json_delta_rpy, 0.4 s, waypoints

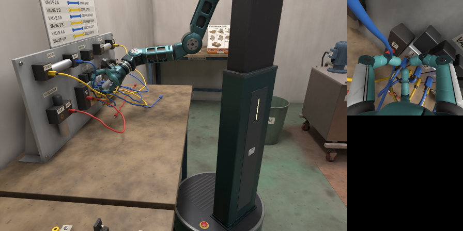R 328 508 958, 40 75 -52, 88 -47 0, 22, tips 0 -19 137, 17 10 136, -17 10 137. Base. Camera -689 864 1290, 71 -56 -42, -63 -78 -2

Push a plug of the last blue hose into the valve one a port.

{"arm": {"position": {"x": -3.8, "y": -5.0, "z": -1.8}, "rotation": {"roll": 3.6, "pitch": -3.8, "yaw": -2.7}, "grip": 0.06, "thumb": {"thumb_x": 0.0, "thumb_y": 4.0, "thumb_z": -1.9}, "index": {"index_x": -5.1, "index_y": -3.1, "index_z": -2.5}, "middle": {"middle_x": 5.3, "middle_y": -3.0, "middle_z": -2.8}}}
